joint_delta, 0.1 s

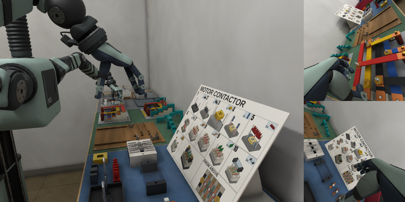R joints 170 74 59 129 84 -23 -49, 369 -293 304, -1 0 -100, 95 30 -1, 81, tips 13 -10 103, 18 89 104, 3 90 105, -11 90 102. L joints 139 70 -36 53 -63 -64 -62, 352 585 85, 1 -11 -99, -68 73 -9, 20, tips 14 -16 90, 14 -62 91, 5 -36 62, -8 -33 55. Torso joints 743. Base. Camera 368 -780 394, 16 96 -23, 98 -17 -4

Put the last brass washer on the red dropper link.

R500500500499500500499500 L388526717434618317307497t500497500i500502500m500500500r500500500 B500500500
